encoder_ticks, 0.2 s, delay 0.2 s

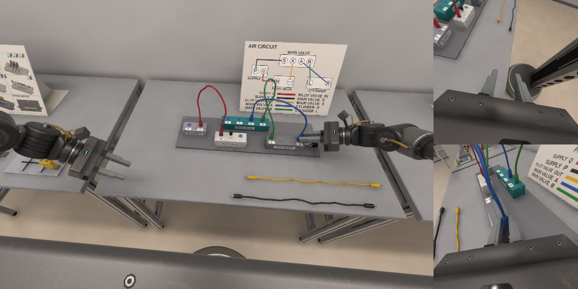R joints 67 51 -101 69 -13 46 -127, 602 -296 73, 24 86 -45, 96 -27 0, 14. L joints 90 80 -115 121 -35 27 -137, 365 306 154, 0 -77 -64, -100 -1 0, 34. Torso joints 791. Base. Head 5 54. Camera 123 6 656, 58 5 -81, 8 -100 0
2807,2629,899,2832,1905,2568,598,14,3069,2958,740,3420,1645,2353,490,34,791,0,0,2048,2101,2667

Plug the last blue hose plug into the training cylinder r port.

2807,2627,899,2829,1906,2569,598,35,3068,2958,739,3420,1646,2353,490,34,791,0,0,2048,2100,2667
